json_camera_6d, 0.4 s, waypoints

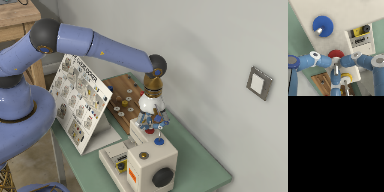R 22 108 1189, -5 79 61, -94 -24 24, 18, tips 0 -17 132, 14 8 133, -15 8 134. Base. Camera 1037, 4 -79 -61
{"arm": {"position": [0.022, 0.108, 1.189], "rotation": [-0.335, 0.564, -0.755, -0.941, -0.240, 0.238], "gripper": 0.018, "thumb": [0.000, -0.017, 0.132], "index": [0.014, 0.008, 0.133], "middle": [-0.015, 0.008, 0.134]}, "base": [0.000, 0.000, 0.000]}

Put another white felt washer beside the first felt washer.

{"arm": {"position": [0.020, 0.119, 1.196], "rotation": [-0.334, 0.562, -0.757, -0.941, -0.243, 0.234], "gripper": 0.003, "thumb": [0.000, -0.016, 0.131], "index": [0.012, 0.007, 0.132], "middle": [-0.012, 0.007, 0.133]}, "base": [0.000, 0.000, 0.000]}
